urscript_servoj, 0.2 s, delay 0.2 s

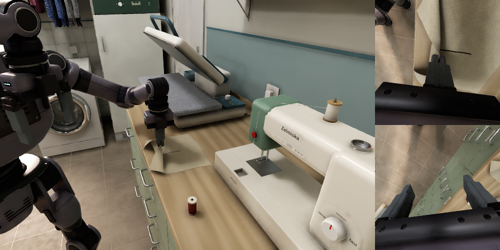R joints 113 9 -83 96 -66 98 -90, 342 6 282, 0 0 -100, 0 100 0, 94. L joints 30 49 -20 109 61 -115 -15, 401 345 62, -2 -2 -100, 72 70 -3, 2. Torso joints 406. Camera 794 -276 511, -37 81 -46, 91 41 -1
servoj([1.9670, 0.1579, -1.4414, 1.6737, -1.1588, 1.7093, -1.5702]) # right
rq_move(0) # right
servoj([0.5220, 0.8504, -0.3551, 1.9015, 1.0726, -2.0041, -0.2531]) # left
rq_move(250) # left
set_torso([0.406])

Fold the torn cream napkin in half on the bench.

servoj([0.7599, 0.8900, -0.5657, 1.4550, 1.4625, -1.9901, -0.4107]) # left
rq_move(254) # left
